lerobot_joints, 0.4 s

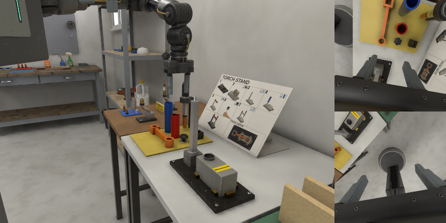R joints 124 11 -85 117 -84 35 -160, 383 -53 497, 0 0 -100, 0 -100 0, 110. L joints 104 53 -122 99 -68 5 -105, 502 426 238, 0 0 -100, 87 50 0, 60. Torso joints 933. Camera 533 -469 432, -8 95 -30, 100 9 0
{"right_j1.pos": 123.7, "right_j2.pos": 10.5, "right_j3.pos": -84.8, "right_j4.pos": 116.9, "right_j5.pos": -83.7, "right_j6.pos": 34.5, "right_j7.pos": -160.1, "right_grip.pos": 100, "left_j1.pos": 104.0, "left_j2.pos": 53.0, "left_j3.pos": -121.6, "left_j4.pos": 99.0, "left_j5.pos": -68.3, "left_j6.pos": 5.2, "left_j7.pos": -105.3, "left_grip.pos": 54, "t1.pos": 932.9}

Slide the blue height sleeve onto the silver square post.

{"right_j1.pos": 123.7, "right_j2.pos": 10.6, "right_j3.pos": -84.8, "right_j4.pos": 116.9, "right_j5.pos": -83.7, "right_j6.pos": 34.5, "right_j7.pos": -160.2, "right_grip.pos": 100, "left_j1.pos": 101.3, "left_j2.pos": 63.1, "left_j3.pos": -124.5, "left_j4.pos": 93.9, "left_j5.pos": -65.1, "left_j6.pos": 3.5, "left_j7.pos": -119.9, "left_grip.pos": 54, "t1.pos": 932.9}
